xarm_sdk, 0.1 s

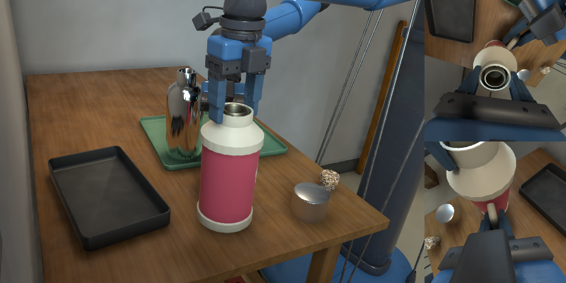R 568 -49 120, 41 58 -70, 82 -57 1, 18. L 606 16 220, 0 1 -100, -100 5 0, 62. Base. Camera 1001 454 461, -56 -69 -46, -80 60 7
right.set_servo_cartesian([568.1, -49.3, 119.7, 179.4, -45.3, 55.5])
right.set_gripper_position(165)
left.set_servo_cartesian([606.3, 15.6, 219.9, 179.7, 0.5, -92.9])
left.set_gripper_position(563)
base.move(0.0, 0.0, 0.0)

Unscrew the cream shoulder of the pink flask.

right.set_servo_cartesian([567.7, -48.7, 121.1, 179.7, -45.4, 55.4])
right.set_gripper_position(3)
left.set_servo_cartesian([607.5, 14.6, 220.5, 180.2, 0.5, -68.4])
left.set_gripper_position(483)
base.move(-0.1, 0.0, 0.0)
